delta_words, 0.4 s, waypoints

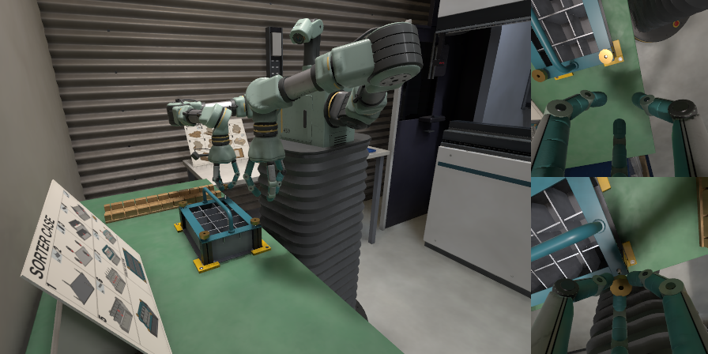R -154 348 959, 1 100 0, 39 0 92, 20, tips 0 -17 145, 17 9 146, -15 9 146. L -2 276 703, 0 100 0, 73 0 69, 37, tips 0 27 146, 23 -13 146, -23 -13 146. Base. Camera 472, -1 32 95, 100 3 0

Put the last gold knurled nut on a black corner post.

R right 1 down 12 ccw 1 close 15t500518491i474485482m523488486 L right 0 tipaway 0 open 1t500499500i500500500m501500500 B500500500
